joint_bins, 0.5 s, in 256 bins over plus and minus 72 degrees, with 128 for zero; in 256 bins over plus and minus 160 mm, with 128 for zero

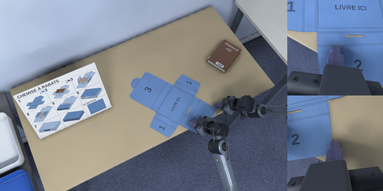R joints 12 16 -35 119 24 -90 12, 513 -123 18, 59 3 -81, 5 -100 0, 0. L joints 24 12 -35 105 -25 -79 54, 577 40 20, 66 -11 -75, -16 -99 0, 0. Torso joints 309. Base. Camera 499 638 1520, 24 -35 -90, -83 -55 0

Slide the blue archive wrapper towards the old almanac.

133 116 142 117 110 128 129 0 133 123 133 120 126 129 124 0 128 128 128 128
